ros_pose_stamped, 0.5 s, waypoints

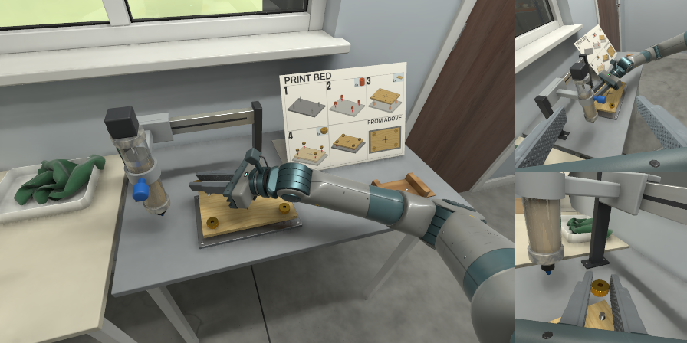R 612 20 95, 52 79 -33, 83 -55 -1, 27. L 401 311 392, 37 -82 -44, -91 -41 0, 110. Base. Head -14 44. Camera 133 -19 573, 70 -17 -70, -24 -97 0
right_pose: {position: {x: 0.6124, y: 0.0196, z: 0.0955}, orientation: {x: -0.718, y: -0.383, z: -0.511, w: 0.277}}
right_gripper: {position: 0.0267}
left_pose: {position: {x: 0.4015, y: 0.3105, z: 0.3917}, orientation: {x: 0.713, y: -0.460, z: 0.444, w: 0.288}}
left_gripper: {position: 0.1100}
base: {forward: 0.0000, left: 0.0000, turn_left: 0.000}
head: {pan: -0.243, tilt: 0.767}

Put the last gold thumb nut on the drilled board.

right_pose: {position: {x: 0.6043, y: 0.0111, z: 0.0891}, orientation: {x: -0.710, y: -0.380, z: -0.521, w: 0.283}}
right_gripper: {position: 0.0000}
left_pose: {position: {x: 0.4023, y: 0.3112, z: 0.3908}, orientation: {x: 0.713, y: -0.460, z: 0.444, w: 0.288}}
